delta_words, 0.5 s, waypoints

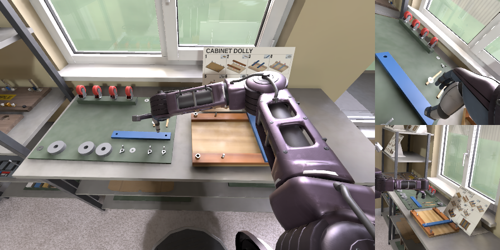R -124 463 406, -11 99 -3, -22 1 98, 50, tips 12 8 104, 18 71 106, 3 71 105, -11 71 102, -24 73 92. Base. Head -15 49. Camera 552, 0 75 66, 100 0 0

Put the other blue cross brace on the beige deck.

R left 66 up 2 away 2 cw 13 close 1t500500500i500500500m500500500r500498500 B500500500 E501500
